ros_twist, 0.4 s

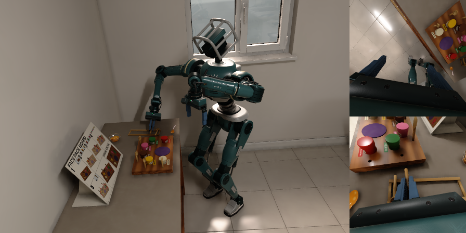R 455 -241 43, 58 48 -66, 76 -62 21, 8. L 469 299 351, 0 0 -100, 0 -100 0, 110. Base. Camera 1215 1235 1017, -48 -74 -47, -81 59 -9

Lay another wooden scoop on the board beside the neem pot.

right_twist: {linear: {x: 0.037, y: 0.047, z: 0.035}, angular: {x: -1.13, y: -0.57, z: 0.52}}
right_gripper: {position: 0.000}
left_twist: {linear: {x: 0.000, y: 0.000, z: 0.000}, angular: {x: 0.00, y: 0.00, z: 0.00}}
left_gripper: {position: 0.110}
cmd_vel: {linear: {x: 0.000, y: 0.000}, angular: {z: 0.000}}
